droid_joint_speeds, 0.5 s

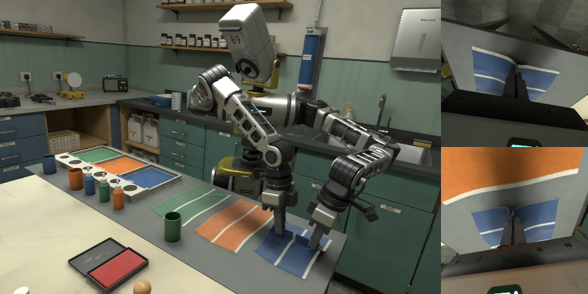R joints 116 -16 -140 70 -36 45 172, 475 101 33, 8 15 -98, -89 45 0, 2. L joints 76 36 -75 76 88 -91 -78, 516 183 34, -8 -16 -98, 89 -45 0, 2. Torso joints 429. Base. Camera 1139 2 466, -94 -11 -31, -14 99 7

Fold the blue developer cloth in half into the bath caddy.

[0.15, 0.05, 0.09, 0.01, 0.05, 0.15, -0.02, 1.00, 0.15, 0.00, 0.02, 0.01, 0.09, -0.13, 0.04, 1.00, 0.003, 0.000, 0.000, 0.000]
